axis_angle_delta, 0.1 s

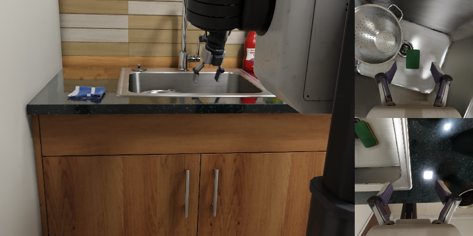R 660 -98 259, 0 0 -100, 0 -100 0, 96. L 785 125 181, 39 11 -91, 27 -96 0, 80. Camera -614 392 469, 95 -11 -30, -11 -99 3

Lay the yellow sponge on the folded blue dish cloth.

right position: 0.0 0.0 0.0; rotation: -0.55 0.83 0.12 0.2
left position: 0.0 0.0 -2.2
